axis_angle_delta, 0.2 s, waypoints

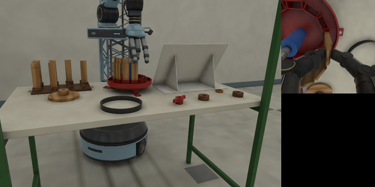R 536 470 928, 5 4 -100, 71 70 7, 3, tips 0 -14 176, 30 96 176, 0 12 178, -30 102 174. Base. Camera 1555 971 1063, -87 -40 -28, -42 91 2

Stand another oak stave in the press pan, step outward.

position: 0.0 -0.1 -0.4; rotation: 0.88 0.48 -0.03 0.8; gripper: 0.0; thumb: 0.0 1.1 -0.4; index: 0.0 0.0 0.0; middle: 0.0 -1.7 -0.7; ring: 0.0 0.6 -0.4
base: 0.0 0.0 0.0
